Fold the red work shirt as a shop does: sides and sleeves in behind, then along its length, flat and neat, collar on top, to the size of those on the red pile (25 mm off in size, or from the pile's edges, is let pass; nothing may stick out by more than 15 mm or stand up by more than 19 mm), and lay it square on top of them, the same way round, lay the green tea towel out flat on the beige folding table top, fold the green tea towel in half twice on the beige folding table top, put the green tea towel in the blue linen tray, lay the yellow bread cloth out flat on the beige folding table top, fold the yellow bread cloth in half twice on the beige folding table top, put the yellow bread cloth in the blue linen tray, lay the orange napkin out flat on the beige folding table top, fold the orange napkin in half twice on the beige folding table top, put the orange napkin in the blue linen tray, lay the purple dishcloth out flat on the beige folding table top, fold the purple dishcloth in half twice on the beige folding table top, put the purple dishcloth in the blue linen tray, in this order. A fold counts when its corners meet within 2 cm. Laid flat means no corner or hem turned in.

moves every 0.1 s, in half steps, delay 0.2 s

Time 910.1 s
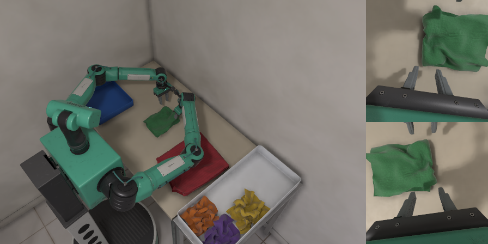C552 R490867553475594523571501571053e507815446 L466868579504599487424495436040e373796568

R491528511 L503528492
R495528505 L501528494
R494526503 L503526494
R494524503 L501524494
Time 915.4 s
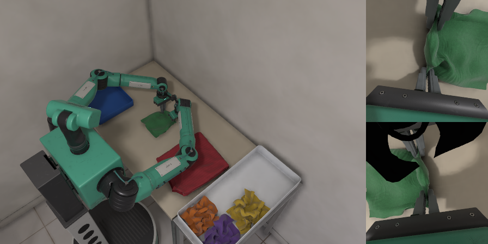C552 R480880554469592523576509564007e501824448 L464881572501599485424491436006e374803567

R481452476505500495500 L477452481503500495500
R479452477503500495500 L475450479505500495500
R479452477503500495500 L473452481505500495500
R479450477503500495500 L475450481505502493500
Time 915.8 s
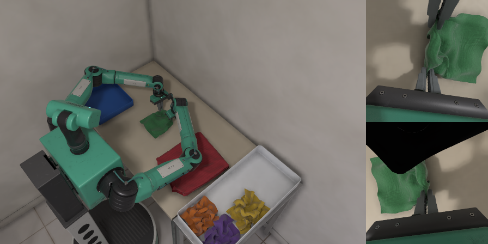C552 R477872551472592526576505564004e506822444 L460873569504599487424495435006e368799569

R481450476503500495500 L477450481503502495500
R479452479 L477450483504500497500
R481452478 L478448485
R483450478500500500500 L476448483
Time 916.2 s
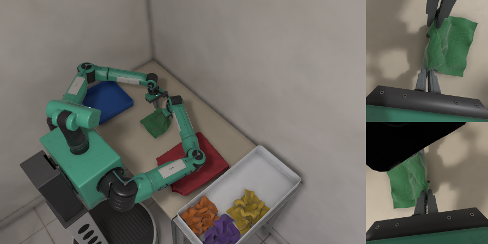C552 R472862546475593529577500564004e510819441 L455863565508599491423500436006e359795571

R481450476 L476448483
R481450476 L476450483
R481448476 L476448485
R483448476 L478448485
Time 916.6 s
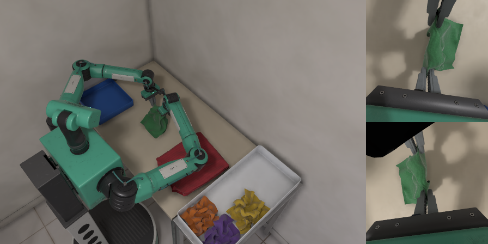C552 R467851542476593529577500564004e513814440 L450852562508599491423501436006e352789571

R483450476e504488499 L478448485e486474500
R483450476 L476448485
R481450476 L474448485
R483450476 L476448485
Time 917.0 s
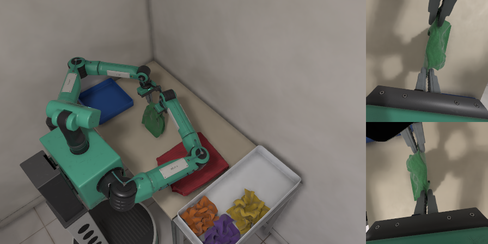C552 R463842539475592529577500564004e514811439 L446842559509599491423501436006e349786571

R482450474 L476448485
R482448474 L474448483
R482450474 L474450483
R483454476 L476454485
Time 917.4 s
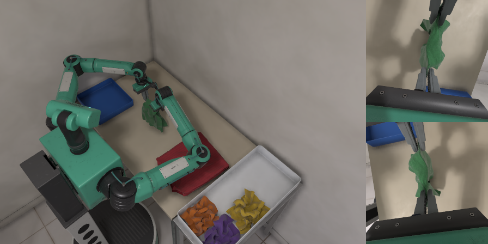C552 R459832535475592529577500564004e515807440 L441832555509599491423501436006e345781571

R485460478 L478464487
R492472483 L485474492
R496482488 L489482495
R499490492 L494490499
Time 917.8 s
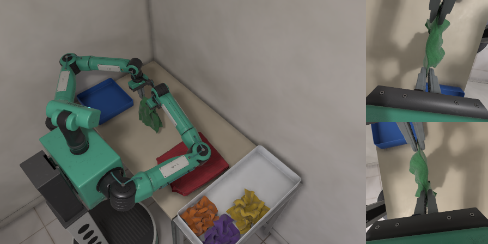C552 R455824531476593529577500564004e516802440 L437823552509599491423501436006e341778571

hold
R501496496
hold
hold
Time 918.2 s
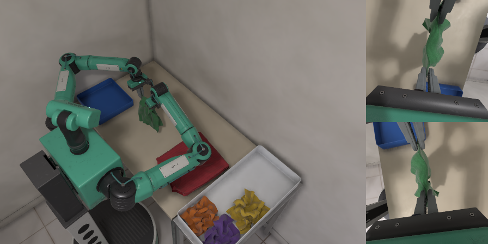C552 R454823530475593529577500564004e516802440 L436822552508599491423501436006e340778571

hold
hold
hold
hold
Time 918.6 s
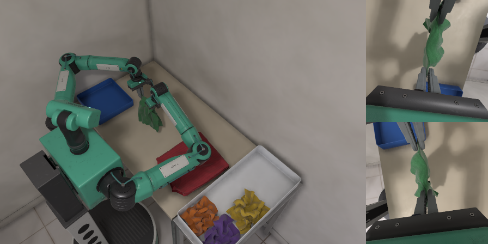C552 R454823530475593529577500564004e516802440 L436822552508599491423501436006e340778571

hold
hold
hold
hold
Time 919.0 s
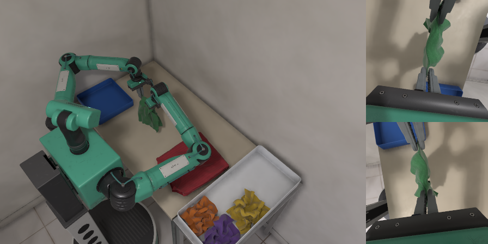C552 R454823530475593529577500564004e516802440 L436822552508599491423501436006e340778571

hold
hold
hold
hold
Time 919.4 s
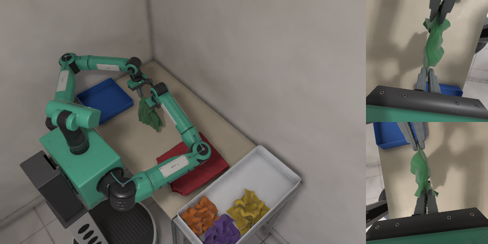C552 R454823530475593529577500564004e516802440 L436822552508599491423501436006e340778571

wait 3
R501488496 L498488500
R499478496 L498480498
R498472498 L499474496
R496474499 L499476494
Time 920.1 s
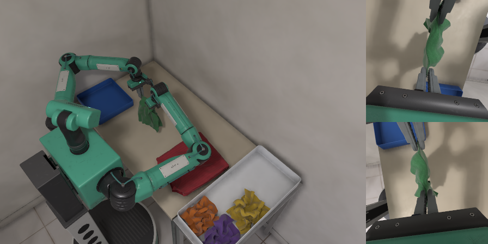C552 R454822530475593529577501564004e515802441 L436822552508599491423500436006e340777571

R498482498 L499482496
hold
hold
hold
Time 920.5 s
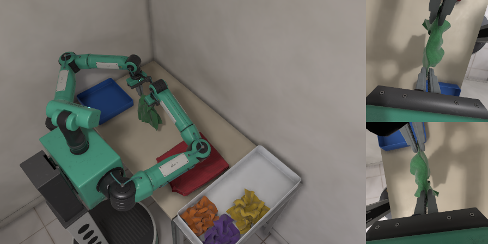C552 R454818531476593528577500564004e515799442 L436818551508599491423501436006e341776570

hold
L499498496
hold
hold
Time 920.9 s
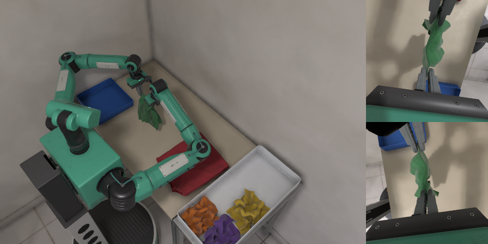C552 R454817531475593528577501564004e515799442 L436817551508599491423500436006e341776570

hold
hold
hold
hold
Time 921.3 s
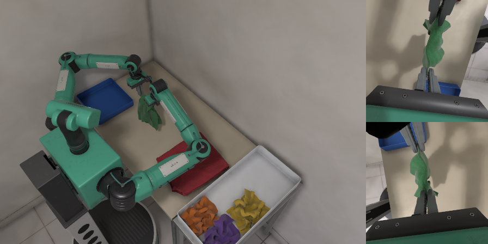C552 R454817531475593528577501564004e515799442 L436817551508599491423500436006e341776570

hold
hold
hold
hold
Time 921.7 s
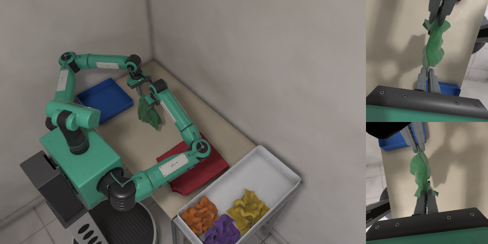C552 R454817531475593528577501564004e515799442 L436817551508599491423500436006e341776570

B500500502
B500500511
B500500525
B499500541
B499500554
B499500565
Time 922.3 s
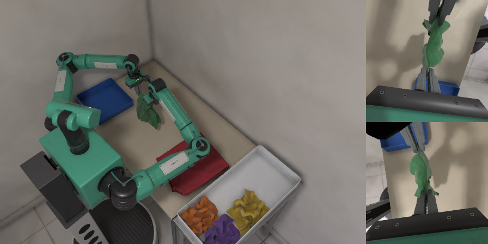C552 R448817534474593527573501568004e513799451 L430817553508599492426500432006e330776567

B500499571
B499499573
B499499571
B499500564
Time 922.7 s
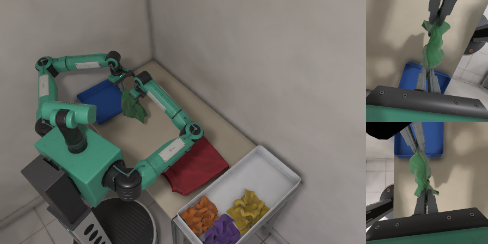C552 R427817543470593523561501579004e506799470 L406817560510599493439500421006e309776558

B500500554
B500500541
B500500526
hold
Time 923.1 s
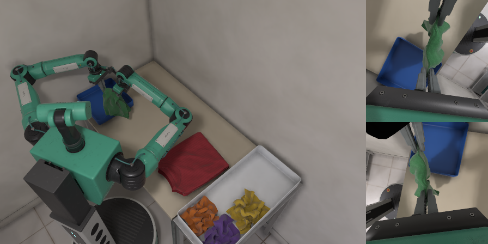C552 R400817550466593516544500590004e491799495 L376817561511599495456501410006e279776540

hold
hold
hold
hold
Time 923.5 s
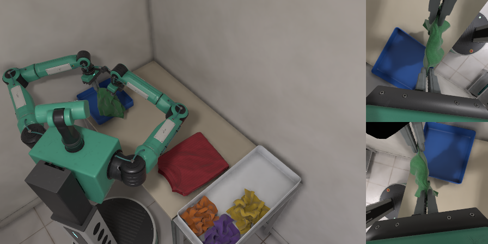C552 R396817550466593515541501591004e490799497 L371817561511599496459501409006e277776538

hold
hold
hold
hold
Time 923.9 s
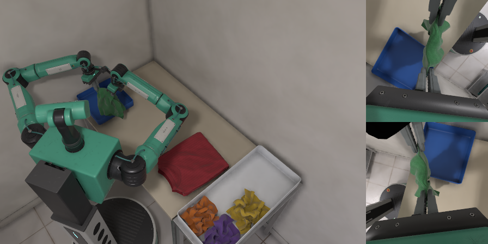C552 R396817550466593515541501591004e490799497 L371817561511599496459500409006e277776538

hold
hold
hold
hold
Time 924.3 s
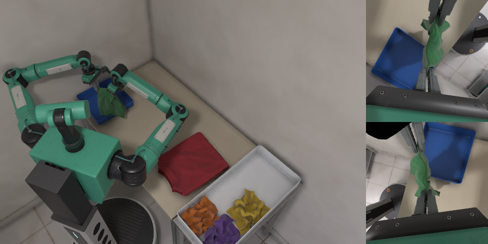C552 R396817550466593515542501591004e490799497 L371817561511599496458500409006e277776538

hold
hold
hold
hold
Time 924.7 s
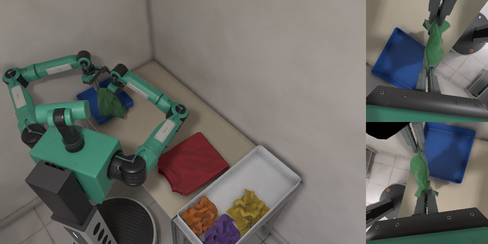C552 R396817550466593515542501591004e490799497 L371817561511599496458500409006e277776538

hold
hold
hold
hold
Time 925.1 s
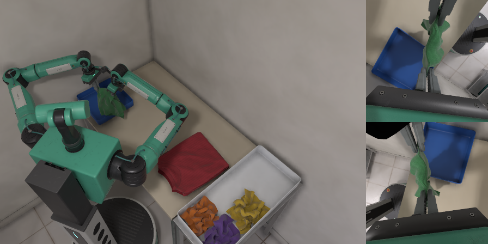C552 R396817550466593515542501591004e490799497 L371817561511599496458500409006e277776538

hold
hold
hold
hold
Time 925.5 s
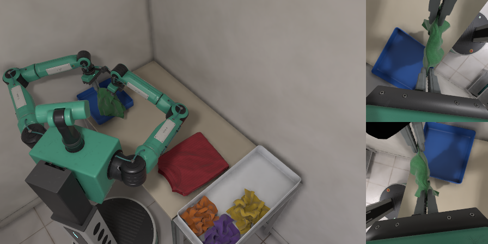C552 R396817550466593515542501591004e490799497 L371817561511599496458500409006e277776538

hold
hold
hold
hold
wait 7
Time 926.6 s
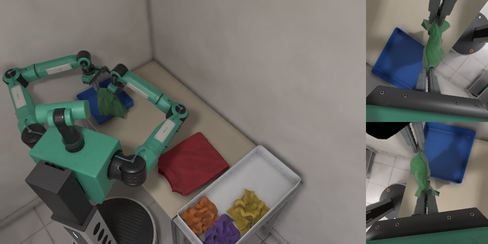C552 R396817550466593515542501591004e490799497 L371817561511599496458500409006e277776538

R495498497500502500500 L498498498500502500500
R489498495500504500500 L492498499500506500500
R477496491502508502500 L482498500502510502500
R464496489502514502500 L474496500502514502500
